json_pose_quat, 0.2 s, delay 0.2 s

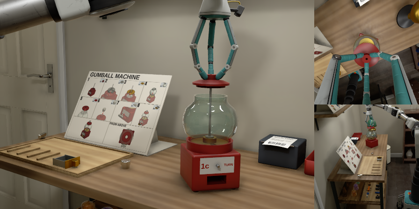R 639 -503 291, -3 0 -100, -77 -63 2, 22, tips 0 -16 198, 14 9 198, -16 10 199. Base. Camera -155 -1017 359, 74 65 -15, 66 -75 0
{"arm": {"position": [0.639, -0.503, 0.291], "rotation": [0.004, 0.903, -0.429, -0.012], "gripper": 0.022, "thumb": [0.000, -0.016, 0.198], "index": [0.014, 0.009, 0.198], "middle": [-0.016, 0.010, 0.199]}, "base": [0.000, 0.000, 0.000]}

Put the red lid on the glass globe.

{"arm": {"position": [0.639, -0.503, 0.265], "gripper": 0.007, "thumb": [-0.001, 0.003, 0.192], "index": [-0.013, -0.004, 0.186], "middle": [0.016, -0.008, 0.182]}}
